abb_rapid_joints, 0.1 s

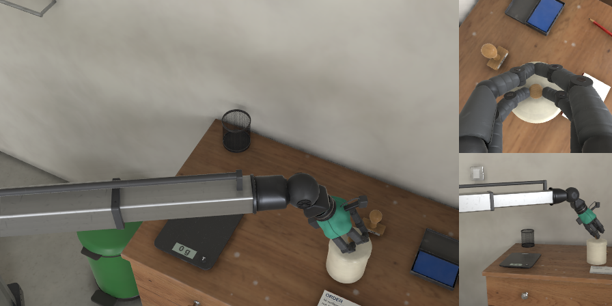R joints -77 252 252 0 -54 90, 311 1097 147, 14 57 -81, 97 -23 0, 0, tips 18 -6 145, 18 4 145, -18 16 146, -18 -15 146. Torso joints 817. Camera 968 603 1438, -60 17 -78, 30 95 -2
MoveAbsJ [-76.7,252.0,252.0,-0.1,-54.3,90.1], vmax, fine, tool0;
g_MoveTo 0.0;
Set_thumb [18.4,-6.0,145.3];
Set_index [18.4,4.4,145.3];
Set_middle [-18.4,15.6,145.7];
Set_ring [-18.4,-15.1,146.0];
Set_torso [817.4];

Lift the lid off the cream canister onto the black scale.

Set_thumb [18.4,7.1,138.6];
Set_index [18.4,-15.5,134.3];
Set_middle [-18.4,-5.5,136.2];
Set_ring [-18.4,6.8,136.2];
Set_torso [843.8];
